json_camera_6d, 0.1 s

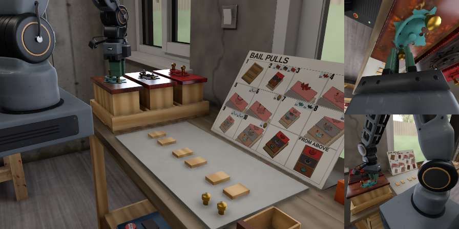R -191 -148 1035, 0 95 32, 26 -31 92, 17. Base. Camera 376, 0 -95 -32
{"arm": {"position": [-0.191, -0.148, 1.035], "rotation": [-0.966, -0.080, 0.246, 0.259, -0.306, 0.916], "gripper": 0.017}, "base": [0.000, 0.000, 0.000]}

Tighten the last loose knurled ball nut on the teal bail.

{"arm": {"position": [-0.192, -0.149, 1.034], "rotation": [-0.695, -0.227, 0.682, 0.719, -0.221, 0.659], "gripper": 0.000}, "base": [0.000, 0.000, 0.000]}
